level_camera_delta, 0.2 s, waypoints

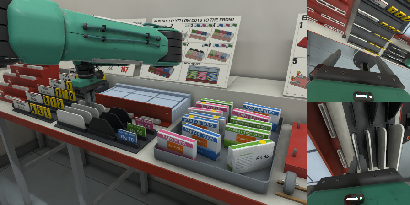R -272 349 864, -1 100 1, -54 0 -84, 9. L -585 125 996, 0 100 0, 95 0 -33, 110. Base. Camera 1226, -2 38 93, 100 5 0

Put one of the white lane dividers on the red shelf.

R500494500499499499491 L501500499500500500500 B500500500
